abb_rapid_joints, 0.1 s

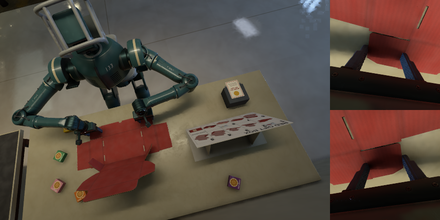R joints 76 53 -81 128 -98 91 -107, 349 -176 14, 0 4 -100, 2 -100 -4, 74. L joints 71 50 -76 129 -100 95 -101, 340 160 14, 0 -4 -100, 3 -100 4, 73. Torso joints 298. Base. Camera 691 303 962, -38 -1 -93, 20 97 -10
T_ROB_R: MoveAbsJ [75.6,53.2,-80.7,127.8,-97.7,91.4,-107.4], vmax, fine, tool0;
T_ROB_R: g_MoveTo 74.1;
T_ROB_L: MoveAbsJ [70.9,50.0,-76.0,129.3,-99.6,94.9,-101.2], vmax, fine, tool0;
T_ROB_L: g_MoveTo 73.2;
Set_torso [298.2];
Set_base [0.0,0.0,0.0];

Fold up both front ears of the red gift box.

T_ROB_R: MoveAbsJ [75.1,53.5,-80.1,128.0,-96.8,89.2,-108.1], vmax, fine, tool0;
T_ROB_R: g_MoveTo 70.0;
T_ROB_L: MoveAbsJ [70.3,50.9,-75.0,129.6,-98.6,92.7,-101.7], vmax, fine, tool0;
T_ROB_L: g_MoveTo 70.2;
Set_base [0.1,0.1,0.0];
